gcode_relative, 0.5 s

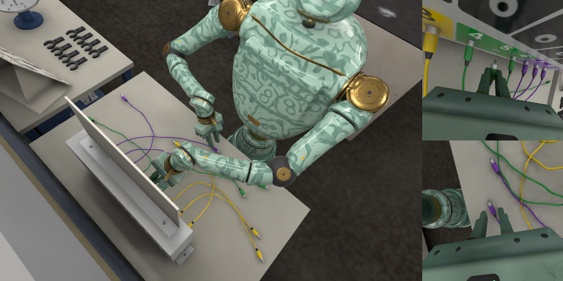R 279 -72 61, 1 42 -91, 100 -2 0, 25. L 557 -112 84, 43 -36 -83, 1 -92 40, 12. Base. Camera 715 209 982, -41 -28 -87, -69 72 9

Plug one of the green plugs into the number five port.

T1 G91 G1 X-0.5 Y0.8 Z-7.0 A0.0 B0.0 C0.3 S24.7
T2 G91 G1 X0.0 Y0.0 Z0.0 A0.0 B0.0 C0.0 S0.0
